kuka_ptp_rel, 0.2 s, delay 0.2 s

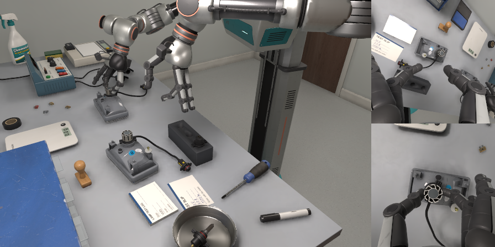R joints 63 14 -62 79 -134 83 -61, 658 0 107, 40 15 -91, 42 -91 3, 25, tips 0 -22 143, 23 82 144, 0 21 145, -23 78 145. L joints 128 73 -123 109 -93 65 -13, 555 391 274, 47 -4 -88, 56 -76 33, 40, tips 0 29 145, 23 -103 129, 0 -28 146, -23 -101 131. Torso joints 706. Camera 708 1092 630, -26 -80 -55, -95 32 0

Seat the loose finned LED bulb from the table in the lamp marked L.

R: PTP_REL {A1 0.01, A2 0.04, A3 0.00, A4 0.14, A5 0.00, A6 0.06, A7 0.07}
R: GRIP(29.4)
R: SET_thumb({thumb_x 0.0, thumb_y -1.1, thumb_z 0.1})
R: SET_middle({middle_x 0.0, middle_y 1.4, middle_z -0.8})
L: PTP_REL {A1 0.07, A2 0.07, A3 0.02, A4 0.10, A5 -0.03, A6 0.07, A7 0.04}
L: GRIP(39.7)
